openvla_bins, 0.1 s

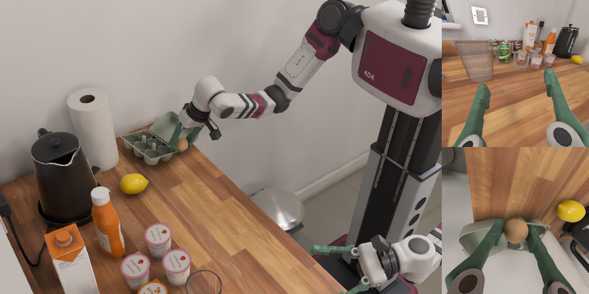R -118 -15 1419, -42 66 63, -75 13 -64, 39. L 223 278 1032, -98 21 -4, -20 -85 49, 100. Camera 993, 0 -76 -65

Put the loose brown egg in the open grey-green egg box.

124 125 125 108 142 135 99 128 128 128 128 128 128 255
